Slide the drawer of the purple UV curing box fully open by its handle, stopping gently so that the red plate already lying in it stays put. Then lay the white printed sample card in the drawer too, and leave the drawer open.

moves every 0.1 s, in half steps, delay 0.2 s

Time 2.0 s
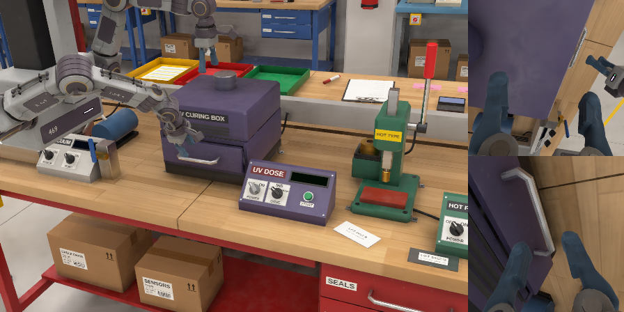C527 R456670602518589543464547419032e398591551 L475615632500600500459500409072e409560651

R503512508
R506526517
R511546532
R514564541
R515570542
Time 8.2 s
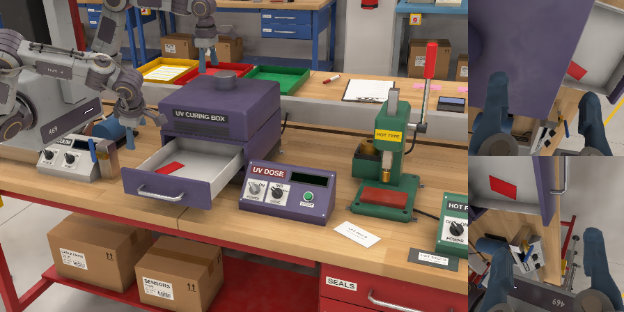C527 R429635553490590542477539411072e369569528 L475615632500600500459500409072e409560651

R497482500
hold
hold
hold
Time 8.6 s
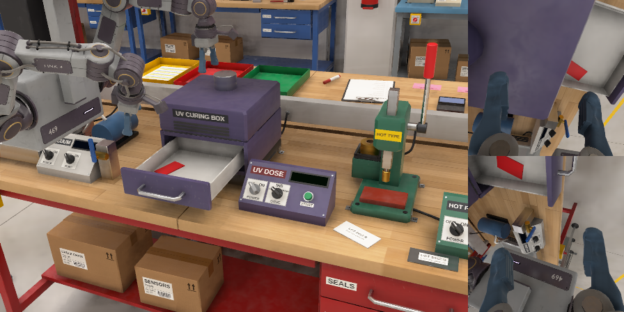C527 R428624553482586548482545412072e369570527 L475615632500600500459500409072e409560651

hold
B502498501
B505494503
B509489505
B513485506
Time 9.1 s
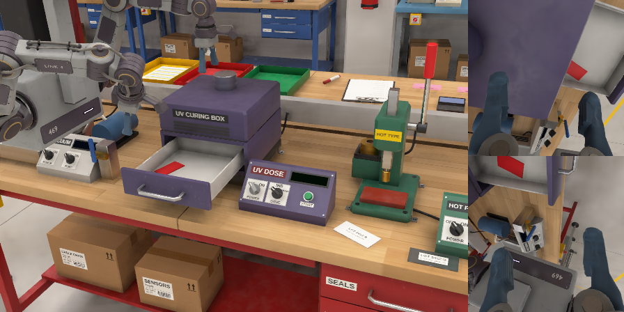C527 R428624553481586548482545413072e370570527 L475615632500600500459500409072e409560651

B517481508
B521478510
B524474512
B527470514
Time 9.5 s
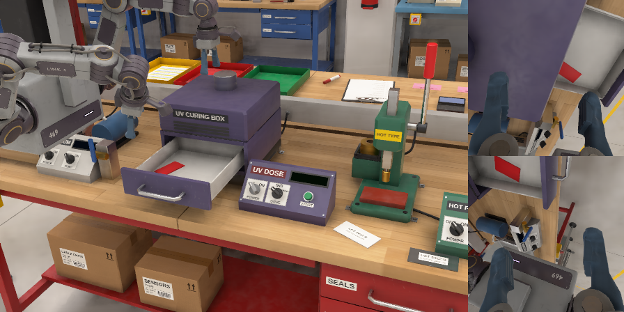C527 R431624547480586548484545412072e374570519 L477615627500600500461500408072e411560644

B530466515
B533463516
B536460518
B539458520
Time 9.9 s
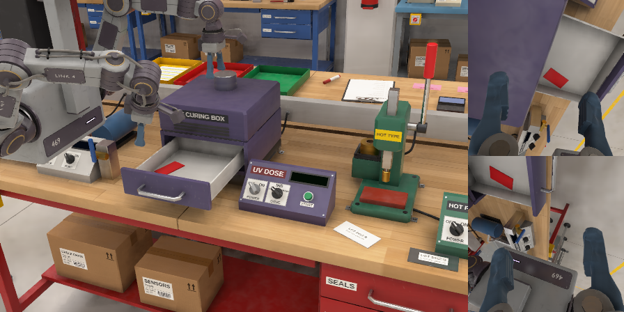C527 R438624536478586547487545412072e383570504 L481616617500600500464500407072e415560630

B541455521
B543453521
B545451522
B547450523
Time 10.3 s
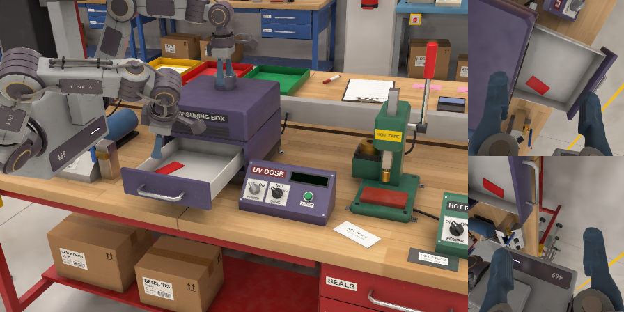C527 R450624518476586546492545411072e397570482 L488616601500600500470500405072e422560610

B548448524
B549447524
B549446524
B550446525
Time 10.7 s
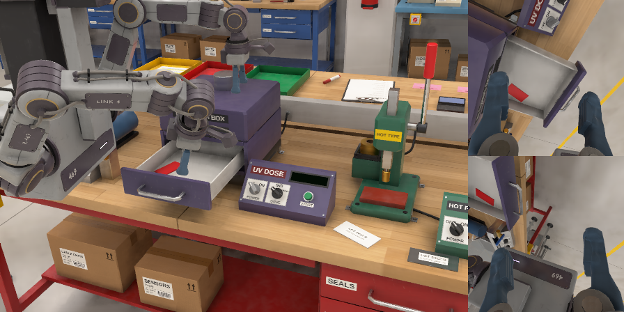C527 R466624497473586544498545411072e416570457 L499615583500600500476500403072e432560587

B550446525
B550446524
B549447524
B548448524
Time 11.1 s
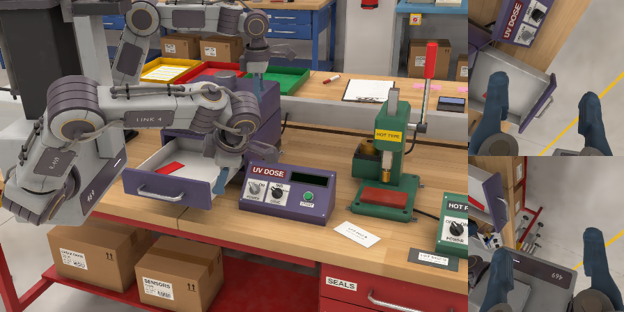C527 R488624472469586541506545411072e438570432 L513615561500600500485500401072e444560562

B547449523
B545451522
B543453522
B541455521
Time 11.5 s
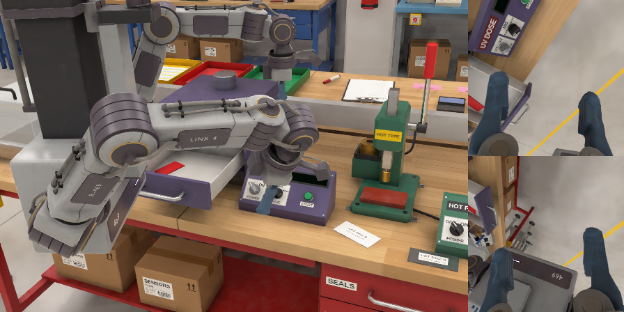C527 R508624453466586539512545412072e462570409 L526615543500600500492500400072e458560539

B539457520
B537460518
B534463517
B531466515
